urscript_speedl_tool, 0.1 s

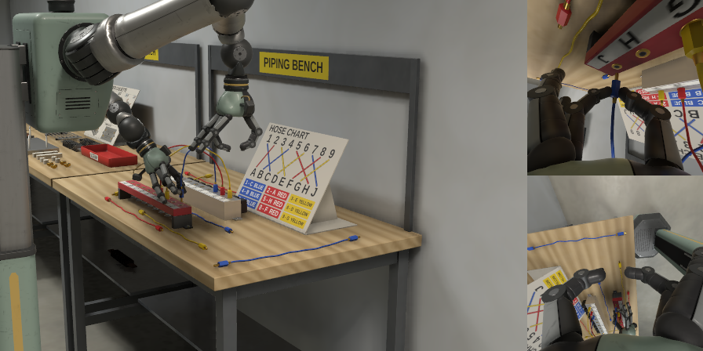R -68 314 1756, -2 100 -1, -88 -2 -47, 25, tips 0 -22 129, 23 103 129, 0 20 131, -23 102 129. L -249 501 2140, 63 74 -23, 32 3 95, 6, tips 0 13 144, 23 -77 145, 0 -11 145, -23 -77 145. Base. Camera 608, 0 21 98, 100 0 0

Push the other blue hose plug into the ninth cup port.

speedl(in_tool([-0.003, -0.002, 0.003, 0.00, 0.00, 0.00]), a=5) # right
rq_move(205) # right
set_thumb([0.000, 0.000, 0.000]) # right
set_index([0.000, 0.000, 0.000]) # right
set_middle([0.000, 0.000, 0.000]) # right
set_ring([0.000, 0.000, 0.000]) # right
speedl(in_tool([0.005, 0.007, 0.000, 0.00, 0.00, 0.00]), a=5) # left
rq_move(255) # left
set_thumb([0.000, 0.000, 0.000]) # left
set_index([0.000, 0.000, 0.000]) # left
set_middle([0.000, 0.000, 0.000]) # left
set_ring([0.000, 0.000, 0.000]) # left
set_base([0.000, 0.000, 0.00])
